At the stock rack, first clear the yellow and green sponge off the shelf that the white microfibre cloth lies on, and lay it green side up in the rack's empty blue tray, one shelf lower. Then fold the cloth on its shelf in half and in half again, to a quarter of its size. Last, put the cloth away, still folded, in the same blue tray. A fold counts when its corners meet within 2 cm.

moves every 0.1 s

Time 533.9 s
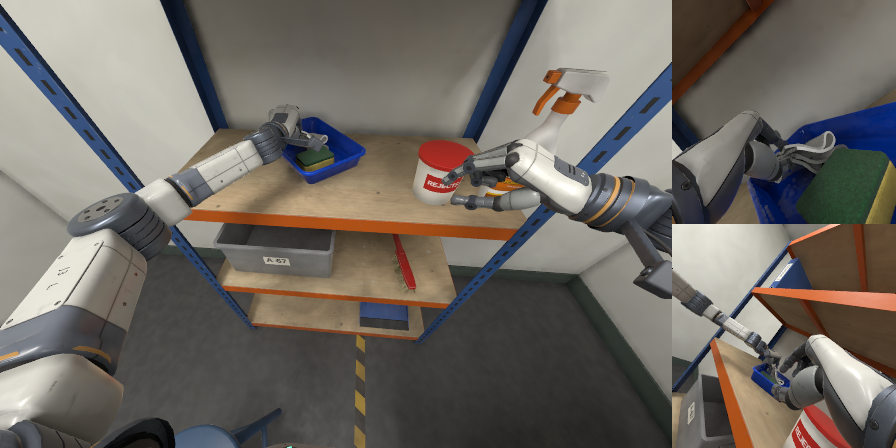C548 R544558318436564543447423535010t515529624i515564625m506543574r490540566l479539559e610534230 L471579409507574567493567426002t515468626i519449626m507455563r490457556l478458551e427561303

L500505499494496501500
L499504500495497501500
L499503500497498500500
hold
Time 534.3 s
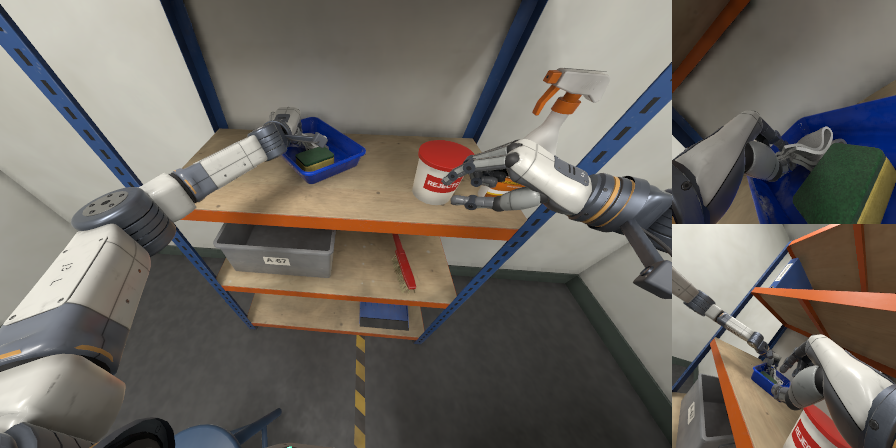C548 R544558318436564543447423535010t515529624i515564625m506543574r490540566l479539559e610534230 L471581409503579562496562421002t515469626i519449626m507455563r490457556l478458551e428559304

hold
hold
L500500498497502501500
L500500497495503501500
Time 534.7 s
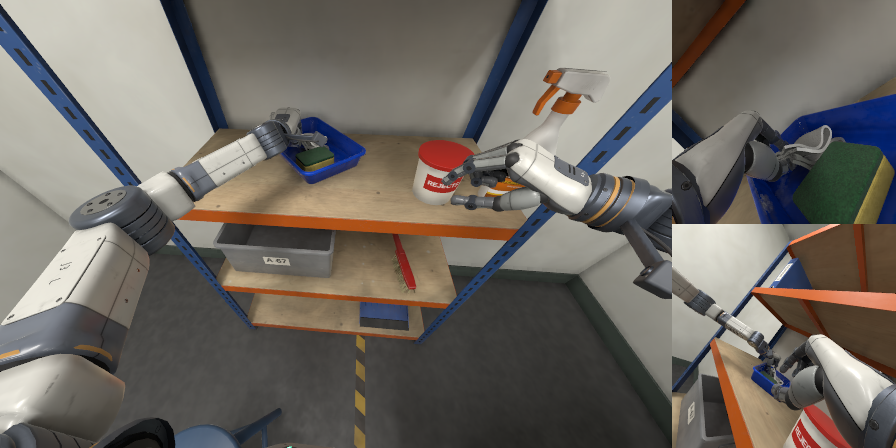C548 R544558318436564543447423535010t515529624i515564625m506543574r490540566l479539559e610534230 L471581408504581559495559420002t515469626i519449626m507455563r490457556l478458551e428559304

L499499496494503500500
L499500496493503500500
L499499496493503501500
L500499496494503501500
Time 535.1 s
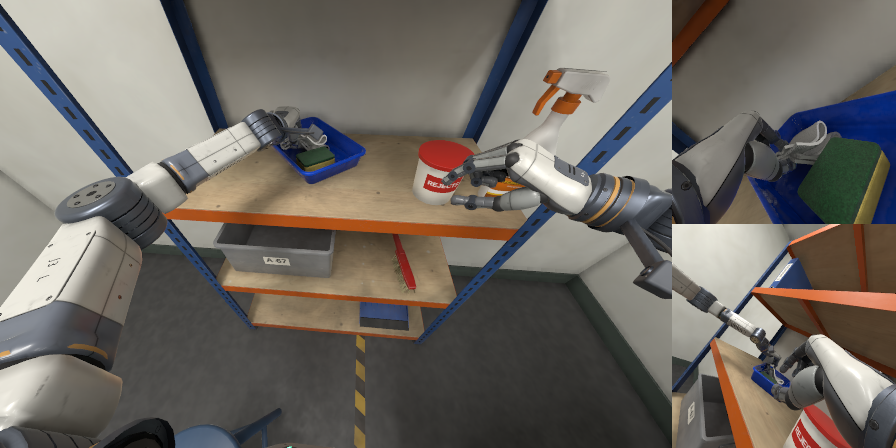C548 R544558318436564543447423535010t515529624i515564625m506543574r490540566l479539559e610534230 L471581406506586551491551415002t515469626i519449626m507455563r490457556l478458551e427555304

hold
hold
L499501500
hold
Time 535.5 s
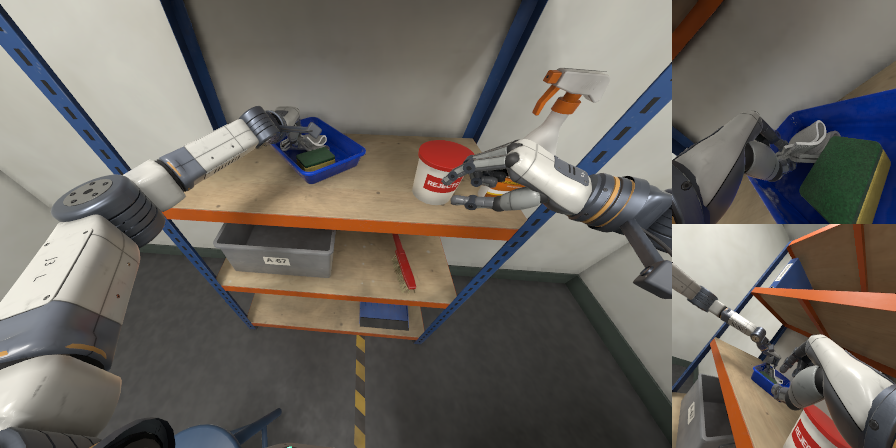C548 R544558318436564543447423535010t515529624i515564625m506543574r490540566l479539559e610534230 L470581405506587550490550414002t515469626i519449626m507455563r490457556l478458551e427554304

L500500500
hold
Lt502481494i500514494m500500501r500500501l500500501
L502499501t501491497i499501499m500501505r500502503
Lt501503498i497487500m500499507r500501505l501502504
Lt501507499i497480501m500501509r500502505l501503507
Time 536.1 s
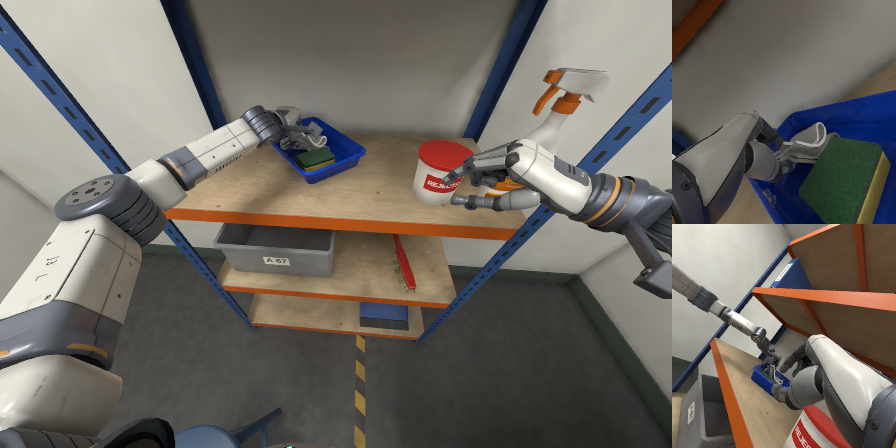C548 R544558318436564543447423535010t515529624i515564625m506543574r490540566l479539559e610534230 L471581406506587550490550414003t514468625i517446626m507456566r490458558l478458552e428554305

Lt501509499i497484498m500501507r500501504
Li499491499r500500502
Lt500502500i500499499r500500502l500500502
Li500501500r500500502
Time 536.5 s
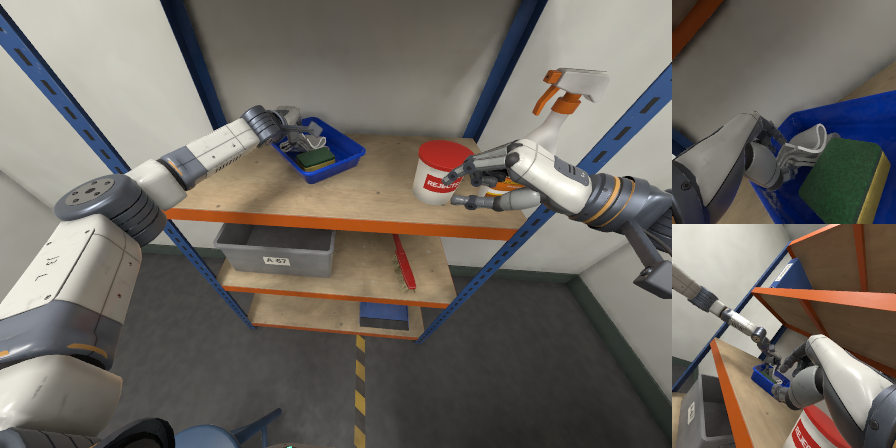C548 R544558318436564543447423535010t515529624i515564625m506543574r490540566l479539559e610534230 L471581406506587550490550414019t515477624i515429625m507456574r490459564l478461559e428554305

Li500502500r500500502
Lt500499500r500500502
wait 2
L500500497498499500500
L500500494497498500500
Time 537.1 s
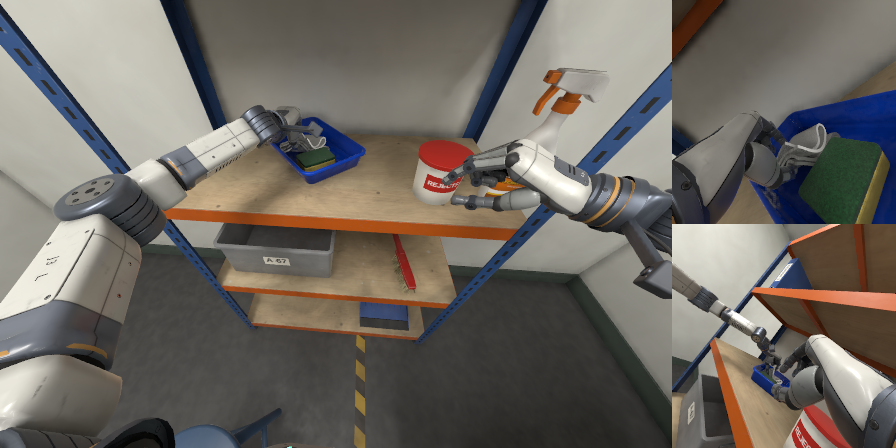C548 R544558318436564543447423535010t515529624i515564625m506543574r490540566l479539559e610534230 L471581405506587549490549413018t515476624i515430625m507457574r490459566l478461559e428554305

L500499494496498501500
L500500494496498501500
L501499494497499500500
L501498494497499500500
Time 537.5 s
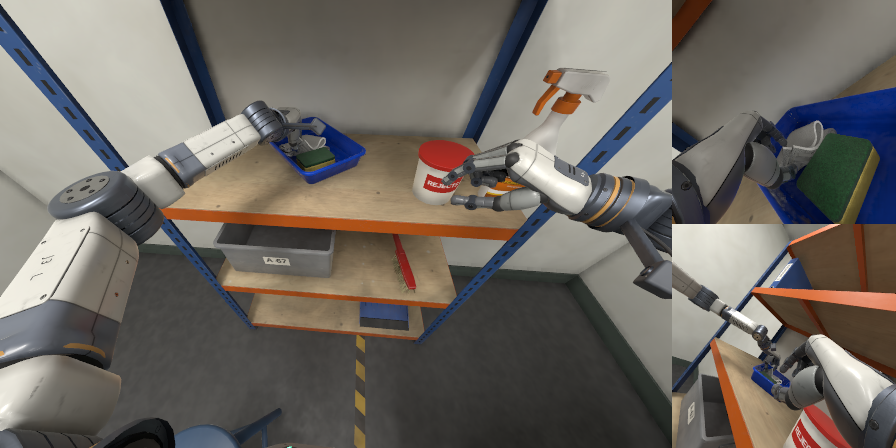C548 R544558318436564543447423535010t515529624i515564625m506543574r490540566l479539559e610534230 L471581402504590544492545411018t515476624i515430625m507457574r490459566l478461559e427553305

L501497495
L502498494498499500500
L501498494498499500500
L501498495498499500500
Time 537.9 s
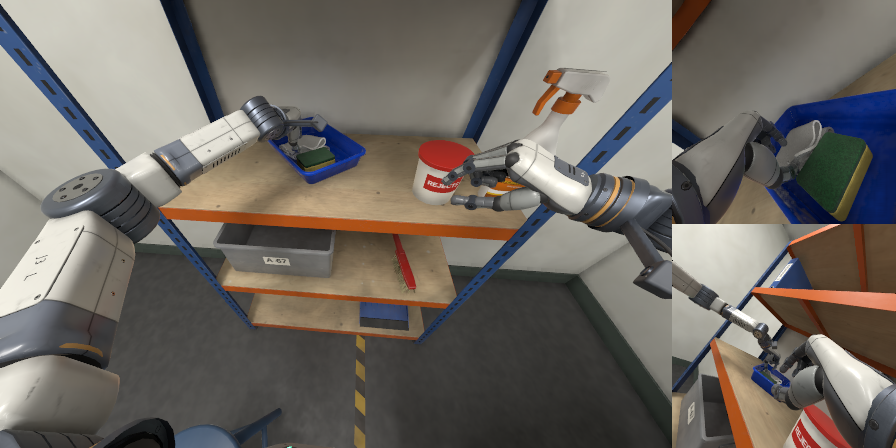C548 R544558318436564543447423535010t515529624i515564625m506543574r490540566l479539559e610534230 L472580400504591542494542409018t515476624i515430625m507457574r490459566l478461559e426552304

L501498497
hold
hold
hold
L501500497
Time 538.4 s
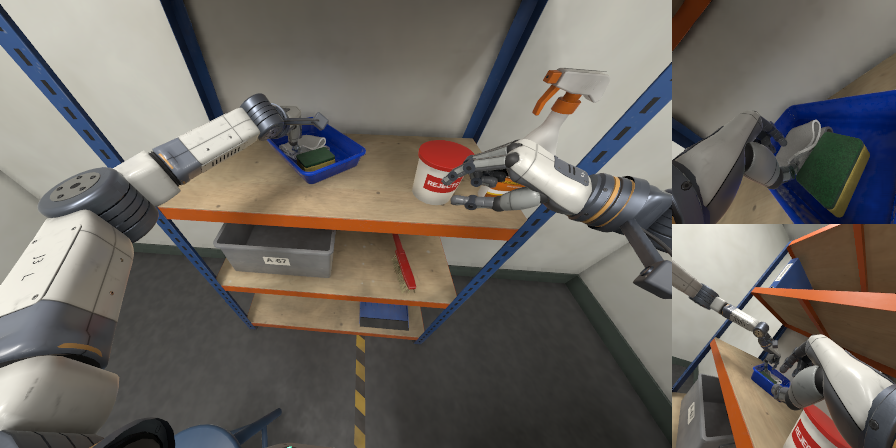C548 R544558318436564543447423535010t515529624i515564625m506543574r490540566l479539559e610534230 L472579399503591541494541409018t515476624i515430625m507457574r490459566l478461559e426552304

L501499494
L501498493
L500497493e494494498
L500496493e493494497
